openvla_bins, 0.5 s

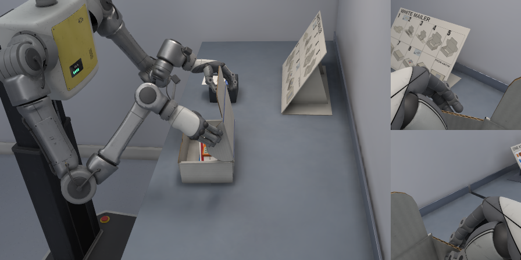R 63 10 1388, 68 35 65, 49 45 -75, 0, tips 18 46 133, 23 59 134, 6 61 133, -12 61 131. L 108 -141 1608, 50 86 -8, -78 40 -48, 41, tips 14 -22 134, 25 -78 135, 7 -79 135, -11 -87 131. Base. Camera 988, -8 -83 -56

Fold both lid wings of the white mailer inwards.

128 128 128 128 128 128 0 127 127 128 128 128 128 128 128 128 128 128 128 127 121 135 132 162 152 100 128 128 128 128 128 128 128 128 128 128 131 128 128 128 128
